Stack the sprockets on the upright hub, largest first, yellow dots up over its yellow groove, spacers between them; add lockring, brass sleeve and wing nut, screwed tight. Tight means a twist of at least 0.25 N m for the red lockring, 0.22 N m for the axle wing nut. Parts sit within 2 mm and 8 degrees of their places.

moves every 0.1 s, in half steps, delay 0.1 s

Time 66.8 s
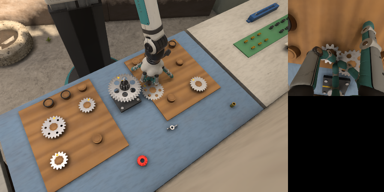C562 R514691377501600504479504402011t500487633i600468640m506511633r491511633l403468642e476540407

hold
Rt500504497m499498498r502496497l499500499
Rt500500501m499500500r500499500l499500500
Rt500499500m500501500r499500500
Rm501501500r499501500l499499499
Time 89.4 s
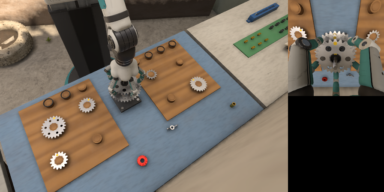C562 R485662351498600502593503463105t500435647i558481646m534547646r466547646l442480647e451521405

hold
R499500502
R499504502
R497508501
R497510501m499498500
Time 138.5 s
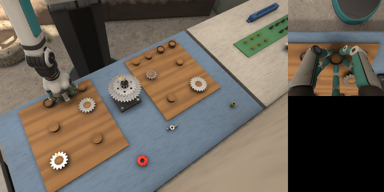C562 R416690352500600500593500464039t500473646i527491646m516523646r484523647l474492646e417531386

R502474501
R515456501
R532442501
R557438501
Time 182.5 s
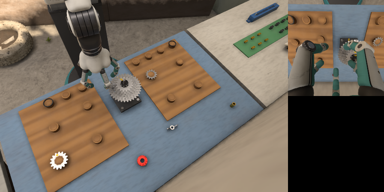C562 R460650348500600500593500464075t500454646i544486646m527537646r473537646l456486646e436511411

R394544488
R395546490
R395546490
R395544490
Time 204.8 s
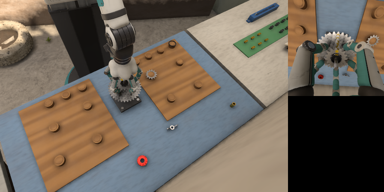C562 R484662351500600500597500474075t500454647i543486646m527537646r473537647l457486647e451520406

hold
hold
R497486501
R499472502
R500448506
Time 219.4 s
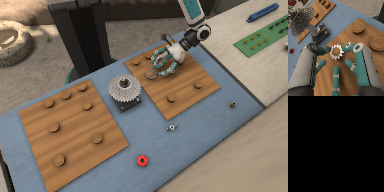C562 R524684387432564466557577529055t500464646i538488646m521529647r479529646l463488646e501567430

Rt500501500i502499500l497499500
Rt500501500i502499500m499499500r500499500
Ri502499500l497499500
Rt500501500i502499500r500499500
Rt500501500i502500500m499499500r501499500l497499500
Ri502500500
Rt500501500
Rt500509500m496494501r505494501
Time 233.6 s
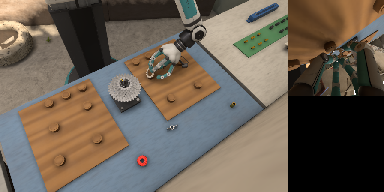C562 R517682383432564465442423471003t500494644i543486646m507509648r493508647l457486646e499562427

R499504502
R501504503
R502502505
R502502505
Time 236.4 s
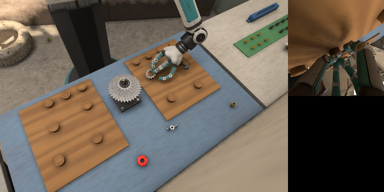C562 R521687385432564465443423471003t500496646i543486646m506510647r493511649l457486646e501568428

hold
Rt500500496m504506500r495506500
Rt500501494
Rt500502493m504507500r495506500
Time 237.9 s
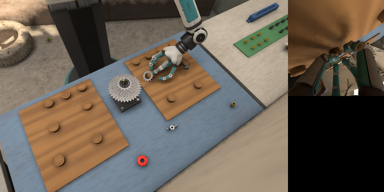C562 R521687385432564465442423471022t500497644i543486646m515522647r484522647l457486646e501568428

R505492504501500498500
R505482504507500486500
R502472505514500473500
R499466502516500467500
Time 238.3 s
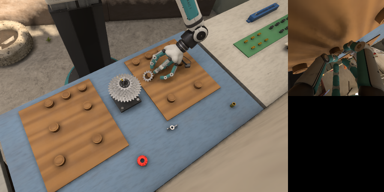C562 R522685386436570468437429469021t500497643i543486646m515522647r484522647l457486646e500565428

R497468501516500466500
R492478497516500467500
R483490494515502469500
R479496493514502471500
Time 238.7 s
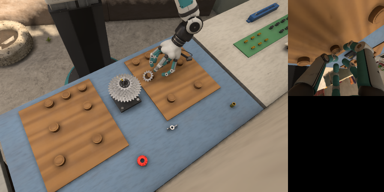C562 R522681386455586477423449461021t500497643i543486646m515522647r484522647l457486646e493547426

R478496490514500471500
R477496492514500471500
R477496492514500471500
R479496493514500471500
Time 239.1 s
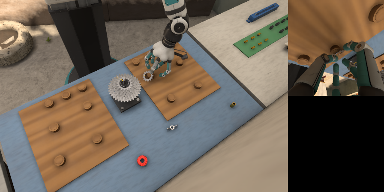C562 R518681384474596487414471457021t500497643i543486646m515522647r484522647l457486646e484538421

R477496492514500471500
R477498492514500471500
R480498491514500473500
R487496493509500482500
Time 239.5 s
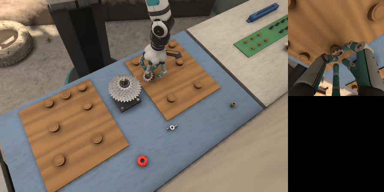C562 R515681382495600497411494455021t500497643i543486646m515522647r484522647l457486646e476531416

hold
hold
hold
R497498501500458500500t500489503i485505501m498497500r502496500l515505501
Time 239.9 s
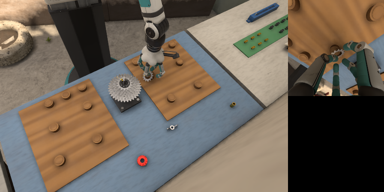C562 R514680382500600500411500455021t500497643i543486646m515522647r484522647l457486646e473530414

R496498501500414500500t500478503i482506500m500499500r500499500l518506500
R497498501500396500500t500478503i488504500m503503500r498503500l512504500
R497498501500396500500t500480501i499500499m505506500r495507500l501501499
R497498501500396500500t500486500i506498500m506509500r494509500l494498500
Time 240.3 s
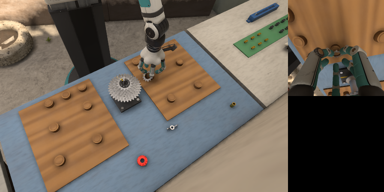C562 R514680382500600500451500413036t500476647i528491647m516522647r484522647l472491647e473530414

R497498501500396500500t500488499i509497500m507509500r493509500l491497500
R497498501500396500500t500488500i511496500m507510500r493509500l489497500
R497498501500394500500t500488500i511496500m507510500r493509500l489496500
R497498501500394500500t500488500i512496500m507510500r493510500l489496500
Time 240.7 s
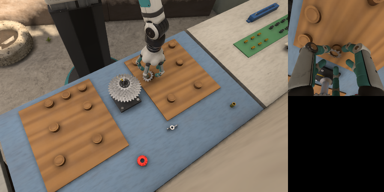C562 R514680382500600500525500403065t500459647i538488647m524533647r476533647l462488647e473530414

R497498501500396500500t500489500i511497500m507509500r494509500l489496500
R497498501500396500500
R497498501500396500500
R497498501500396500500i502499500l498500500
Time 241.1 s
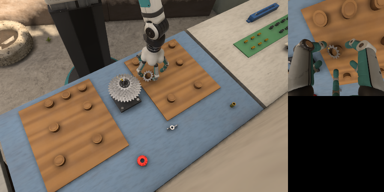C562 R514680382500600500586500448089t500447647i550484647m531542647r470542647l450483647e473530414

R497498501500396500500
R497498501500396500500
R499498502500402500500
R499498502500438500500
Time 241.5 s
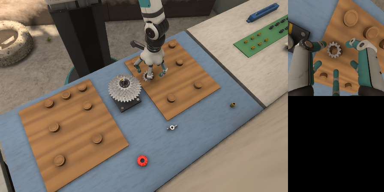C562 R514680382500600500598500522090t500446647i551484647m531543647r469543647l449484647e473530414

R497498501
hold
hold
hold
Rt500515500m494491501r506491501
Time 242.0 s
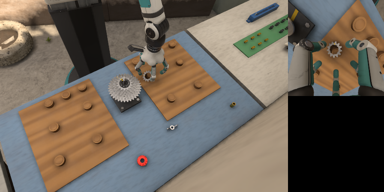C562 R514680382500600500592500539090t500446647i551484647m531543647r469543647l449484647e473530414

Rm496494503r504494503
Rm495494503r504494503
Rm495493502r505493502
Rm493491500r507491500
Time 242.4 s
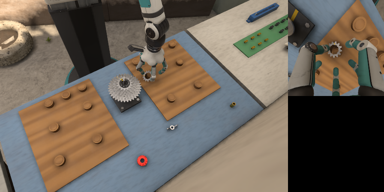C562 R514680382500600500592500539072t500460647i551484647m528537649r473537649l449484647e473530414

Rm493490499r508490499
Rm492490499r508489498
Rm492490498r508489498
Rm492490498r507490498
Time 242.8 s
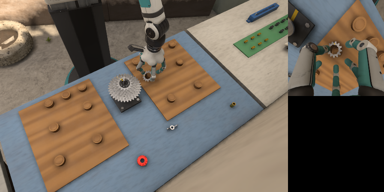C562 R514680382500600500592500539053t500461647i551484647m520527649r481526649l449484647e473530414

Rr505494498
hold
Rm499498499
R497498501501498498500
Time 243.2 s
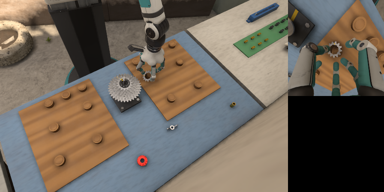C562 R514680382500600500592500539038t500461647i551484647m512517647r488517647l449484647e473530414

R494504500503496492500r500499500
R489510496504496489500
R485514495505496485500
R485514495507494486500
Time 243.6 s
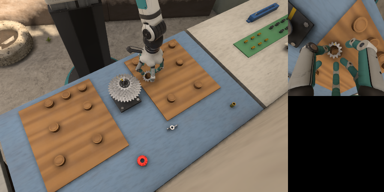C562 R513682381504600502591496541037t500461647i551483647m512516647r488517647l449484647e472530412

R485514495507494486500
R485512495505496487500
R491512497503498491500
R496510501
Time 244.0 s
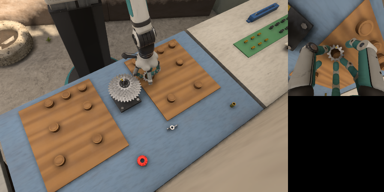C562 R511685380514599507589484544037t500461647i551483647m512516647r488516647l449484647e469532407

R497506501
R497504501
R497504501
hold
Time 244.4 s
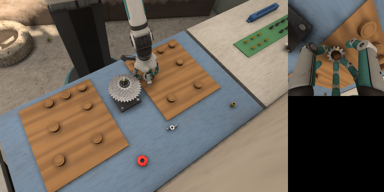C562 R510687380516598508588482544036t500461647i551483647m512516647r488516647l449484647e469533406

R497502501
hold
Rr499501500
hold
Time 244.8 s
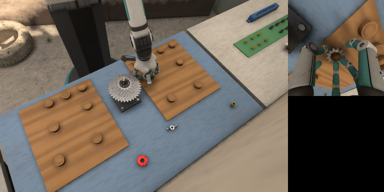C562 R510688380516598508588482544036t500461647i551483647m512516646r488516647l449484647e470534406

hold
hold
Rm501501501
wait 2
Rm501501502
hold
Rm502501502
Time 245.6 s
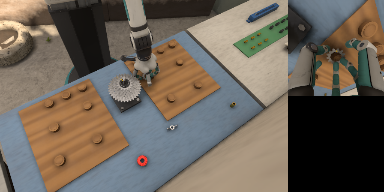C562 R510688380516598508588482544037t500461647i551483647m512516647r488517646l449484647e470534406

R497500501m502501501
Rm502502500
hold
Rm502502499
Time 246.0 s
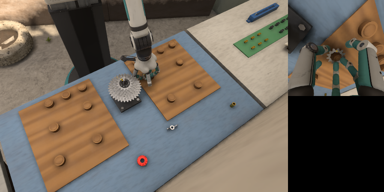C562 R510687380516598508588482544037t500461647i551483647m512516647r488517647l449484647e470534406

Rm504506500r497504500
Rm505507500r496506500
Rm504505501r495507500
Rr496506500
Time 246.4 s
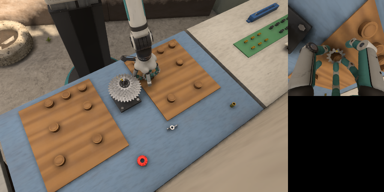C562 R510688380516598508588482544042t500461647i551483647m515520646r486519646l449484647e470534406

Rm500500502r499501500
Rm498497502r501499501
Rm495494501
Rm494493499r503496500
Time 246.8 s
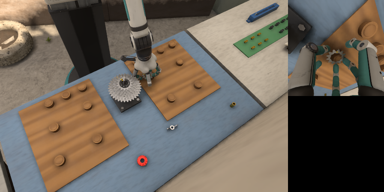C562 R510688380516598508588482544048t500461647i551483647m517522648r483523647l449484647e470534406

Rm492491497r504495499
Rm493493495r504495499
Rm498499497r502498499
Rm504505499r499502500
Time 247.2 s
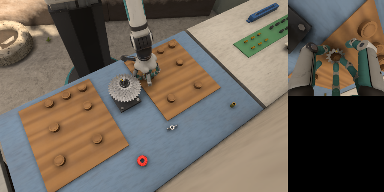C562 R510688380516598508588482544037t500461647i551483647m510514646r486519646l449484647e470534406

Rm505506502r496505501
Rm504504502r493508501
Rr492509502
hold
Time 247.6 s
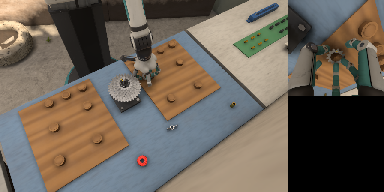C562 R510688380516598508588482544043t500461647i551483647m513519646r484522646l449484647e470534406

Rm502502501r500500501
Rm503503502r504496499
R497496501m504504502r505494499
Rm504503502
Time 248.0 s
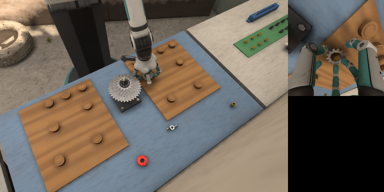C562 R510688380516598508588482544047t500461647i551483647m514520647r481526648l449484647e470534406

R497496501
Rm500499500
Rm497498499
Rm495496497
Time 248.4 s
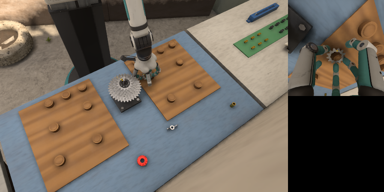C562 R510687380516598508588482544046t500461647i551483647m518522648r484522647l449484647e470533406

Rm493495496
Rm497498499
Rm501501501
hold
